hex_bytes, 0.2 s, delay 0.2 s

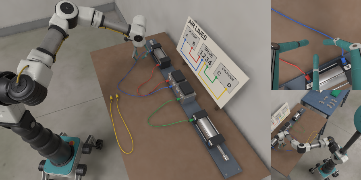R -14 874 886, -4 99 14, 58 -9 81, 41, tips 0 -27 200, 24 13 200, -23 13 200. Base. Camera 968, -3 82 57, 100 4 0

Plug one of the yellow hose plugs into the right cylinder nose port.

88455882B8637EF516BC78007F37FF8008008007F4808800800800800
